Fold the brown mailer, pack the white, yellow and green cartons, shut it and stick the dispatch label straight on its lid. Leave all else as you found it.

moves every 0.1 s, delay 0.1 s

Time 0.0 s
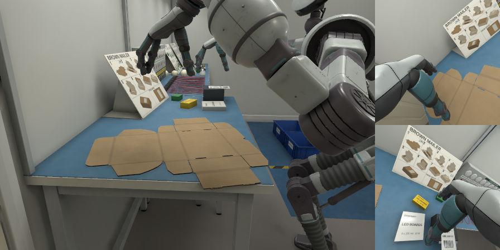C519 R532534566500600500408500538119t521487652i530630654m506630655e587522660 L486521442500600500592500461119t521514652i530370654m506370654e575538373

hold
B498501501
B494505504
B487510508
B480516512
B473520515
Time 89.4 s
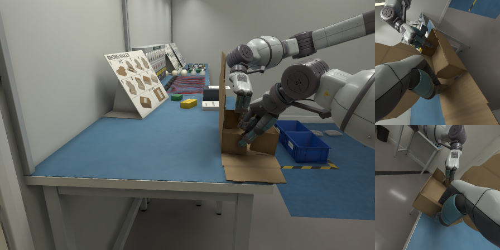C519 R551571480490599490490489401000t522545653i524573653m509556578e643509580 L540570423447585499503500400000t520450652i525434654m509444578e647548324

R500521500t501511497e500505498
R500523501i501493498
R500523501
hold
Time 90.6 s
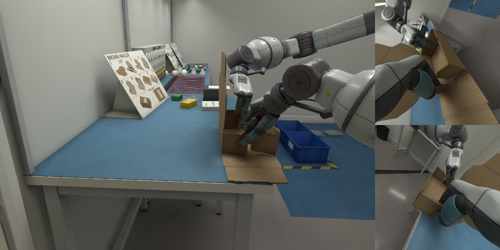C519 R550572479489599491491490401000t522544653i525572653m509557575e643509579 L540570423447585499503500400000t520450652i525434654m509444578e647548324

R500504501t503527490
R500499500m500499503
R500494500
R500492500t501514495i501489496m500500501
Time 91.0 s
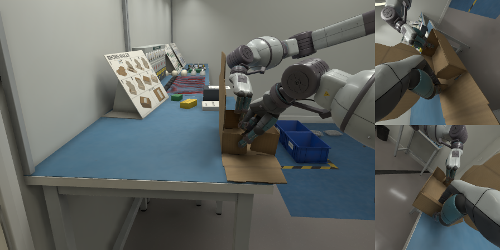C519 R551571480490599491491490401000t522545653i526572653m509556577e643509580 L540570423447585499503500400000t520450652i525434654m509444578e646548324

Rt499500500i500499500m500500499
R500498500t499499500i500501500m500500499
hold
Rt500500499i500500499
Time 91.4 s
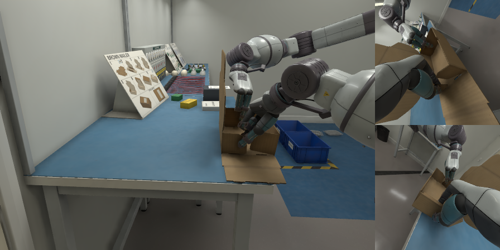C519 R550570480491599491491490401003t522542653i526574654m509557577e643508580 L540570423447585499503501400000t520450652i525434654m509444578e646548324

Rt500500499i500501500m500500501
hold
hold
Rt500499500i498502501m500498516 Lt504473488i505524489
Ri498500501
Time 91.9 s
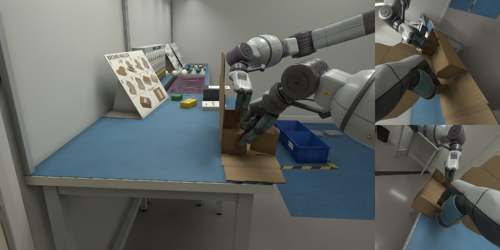C519 R550570480491599490491490401004t522541653i526575654m509556578e643508580 L540570423447585499503500400000t520450652i525434654m509444578e646548324

hold
Ri500497500
Rt500499500i500496500
hold
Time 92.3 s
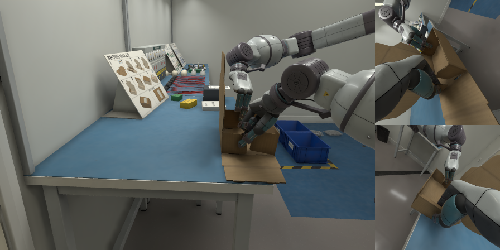C519 R551570480491599490491490401004t521540653i524574655m509555593e643508580 L540570423447585499503500400000t519450652i525434654m509444578e646548324

Ri500496500
Ri500500499
Rt501507499i501494498m500500498
Rt502516496i503485495m500499496
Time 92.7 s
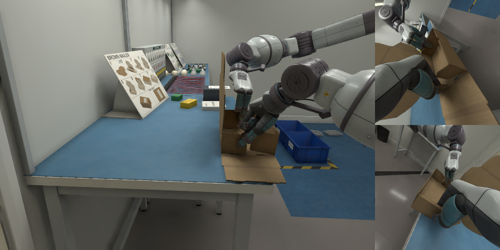C519 R551570479491599490491490401003t521540653i524572654m509555593e643508580 L540570423447585499503500400000t519450652i525434654m509444578e646548324

Rt502524491i504476490
Rt502525491i504475489m500500496
Ri505475489m500500496
Rm500500496
